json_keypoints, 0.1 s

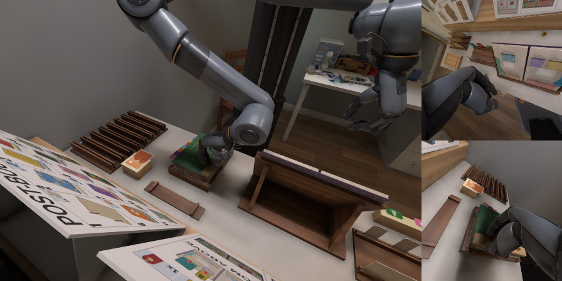R 271 -268 83, 0 0 -100, -78 -63 0, 16, tips 16 30 123, 25 61 124, 6 63 124, -13 40 62. L 307 86 271, -44 -8 -90, -83 -34 44, 10, tips 17 -33 124, 25 -60 124, 6 -61 125, -14 -61 121. Base. Camera 677 -337 513, -76 12 -64, 9 99 8
{"right": {"points": [271.3, -268.5, 203.4, 284.9, -257.1, 83.4, 257.1, -279.8, 83.4], "thumb": [16.2, 29.7, 123.2], "index": [24.8, 61.1, 124.0], "middle": [5.6, 63.2, 124.3], "ring": [-13.2, 40.0, 62.5]}, "left": {"points": [359.1, 96.4, 378.7, 294.2, 81.0, 277.8, 319.4, 91.4, 264.5], "thumb": [16.6, -33.3, 123.8], "index": [24.7, -59.8, 124.4], "middle": [5.6, -60.6, 124.8], "ring": [-13.8, -61.0, 121.2]}, "base": [0.0, 0.0, 0.000]}

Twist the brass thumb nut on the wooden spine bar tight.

{"right": {"points": [270.3, -269.3, 203.2, 279.4, -264.6, 83.2, 260.7, -273.8, 83.2], "thumb": [17.6, 36.8, 121.9], "index": [24.8, 59.3, 124.1], "middle": [5.6, 61.4, 124.0], "ring": [-13.2, 40.0, 59.5]}, "left": {"points": [358.8, 96.0, 378.7, 293.9, 80.5, 277.9, 319.3, 91.0, 264.5], "thumb": [16.3, -33.4, 123.6], "index": [24.3, -60.0, 124.4], "middle": [5.6, -59.8, 124.1], "ring": [-13.4, -60.9, 121.2]}, "base": [0.2, 0.0, 0.000]}
